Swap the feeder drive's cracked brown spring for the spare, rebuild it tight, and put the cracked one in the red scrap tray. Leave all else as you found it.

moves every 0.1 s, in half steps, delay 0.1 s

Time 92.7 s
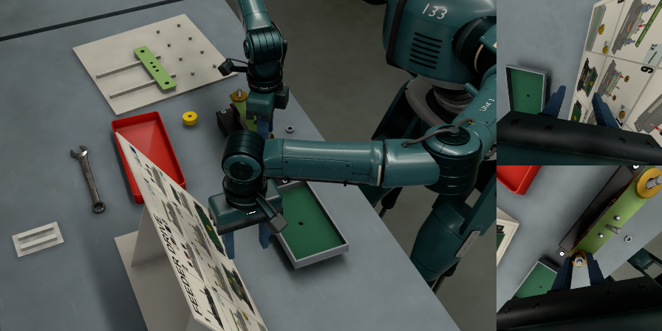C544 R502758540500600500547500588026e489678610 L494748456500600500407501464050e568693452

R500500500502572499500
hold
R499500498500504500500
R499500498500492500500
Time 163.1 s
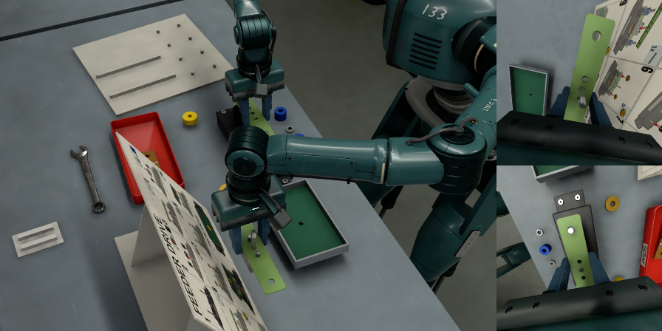C544 R497759553500600500407500463035e487688626 L495747457500600500407500463036e569692451

hold
hold
hold
hold
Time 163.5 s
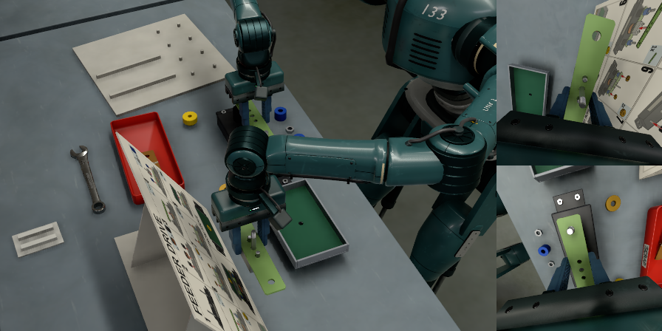C544 R497760553500600500407500463035e487688626 L495747457500600500407500463036e569692451

R501510502
R501524502
R501534502
R501534502
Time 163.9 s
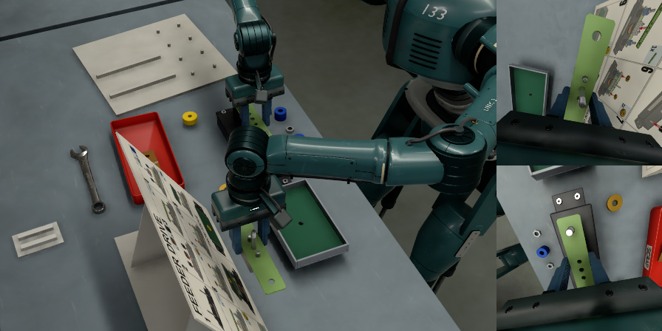C544 R497764553500600500407500463035e487690625 L495747457500600500407500463036e569692451

R500526500
R500516500
R501508502
hold
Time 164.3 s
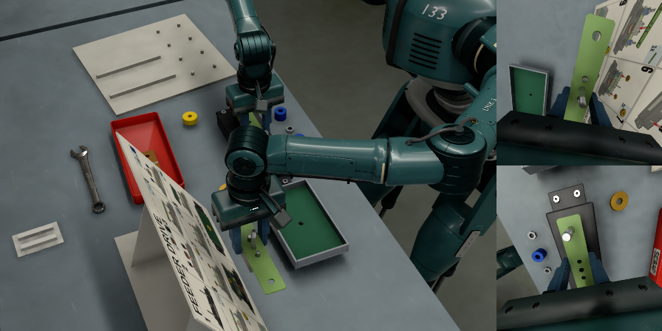C544 R497768553500600499407500463035e486692625 L495747457500600500407500463036e569692451

hold
R501502502502500499515
hold
hold
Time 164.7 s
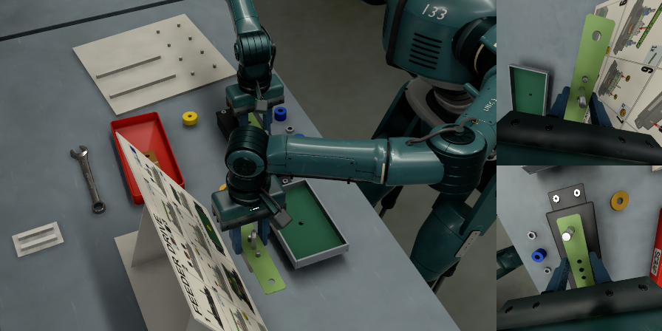C544 R497769553501600500407500463047e486693625 L495747457500600500407500463036e569692451

hold
R500496500
R500478500
R500458500
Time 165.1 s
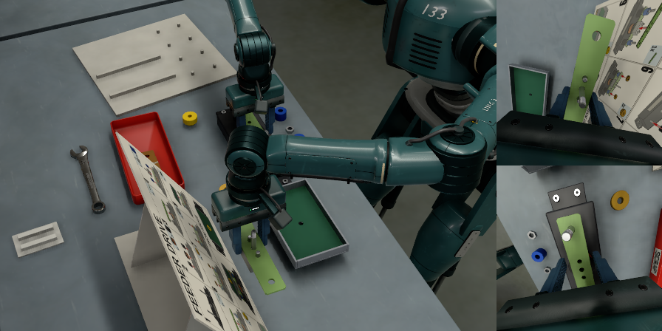C544 R497767553500600500407500463050e486692625 L495747457500600500407500463036e569692451

R500440500
R499432498500500500505
R493438496
R479452494498502501500
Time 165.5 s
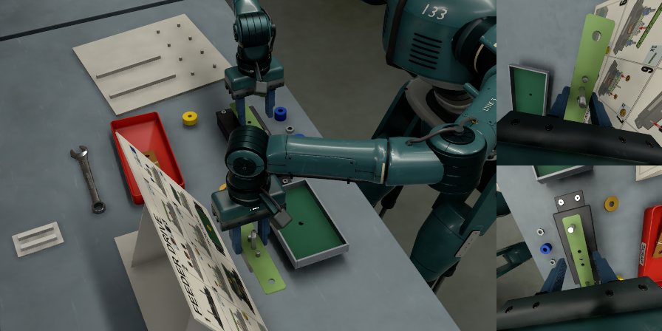C544 R497754553500600500407500463055e487686627 L495747457500600500407500463036e569692451

R450470488496502499497e503488503
R423484479493502496500e499500498
R405494475493502496500e497510489
R400500472491502497500e494518481
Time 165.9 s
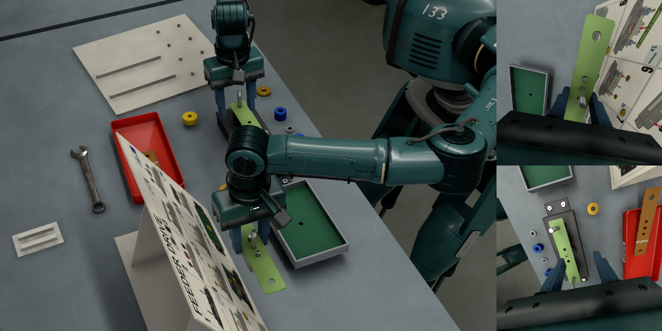C544 R482750549502600496406501465052e487686626 L495746457500600500407500463036e569691451

R400502472491502498500e494518475
R398500472491502498500e495520468
R398502472491502498500e495518457
R398504472491504498500
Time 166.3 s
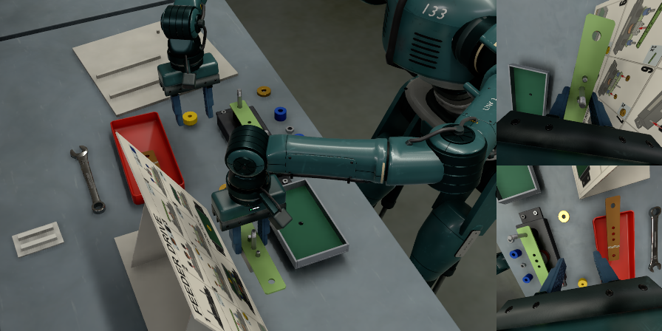C544 R461750543505599490406501466052e486690619 L495747457500600500407500463036e569691451

R405510475491504498500
R416522477491502498500
R441544484494502500500
R465562490496502501500
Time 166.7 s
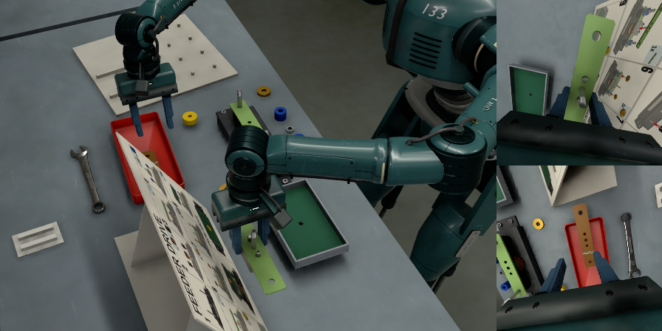C544 R444754539506599484405501468052e486696607 L495747457500600500407500463036e569691451

R486568496
R496562499
R500546500
R502530499
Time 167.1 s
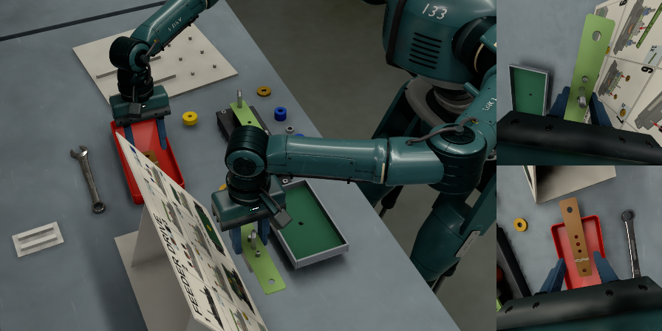C544 R442767538506598484405500468052e487703604 L495747457500600500407500463036e569691451

R500514500
hold
hold
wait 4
R501512498
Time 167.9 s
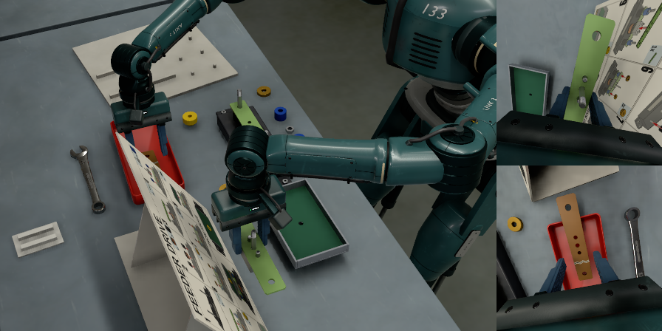C544 R442769538506598483405500468052e487704604 L495747457500600500407500463036e569691451

R503526497502502499500
R505536494
R503536495
R501532496
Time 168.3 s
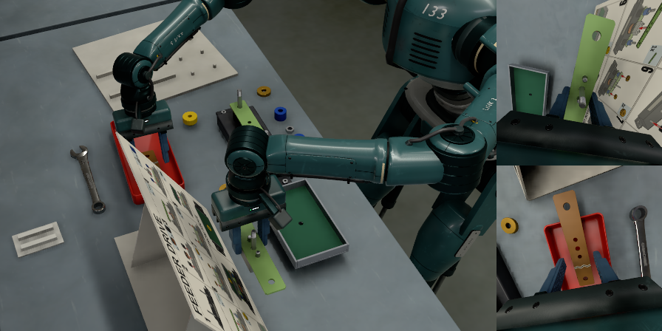C544 R442775537506599484405501469052e487707602 L495747457500600500407500463036e569691451

R501524496
R501514498
hold
hold
